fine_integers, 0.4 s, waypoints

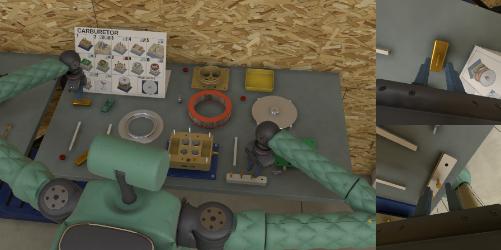R 447 -338 66, -14 15 -98, -72 -69 0, 28. L 718 473 58, 0 0 -100, 99 13 0, 30. Base. Camera -575 -334 1512, 63 15 -76, 21 -98 -2
44701,-33832,6634,-28023,11954,2813,2833,71789,47300,5775,20772,23562,-5,2994,0,0,0

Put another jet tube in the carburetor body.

44532,-33786,5243,-28025,11952,2823,2833,71771,47295,5787,20770,23559,-17,2993,3,2,-1
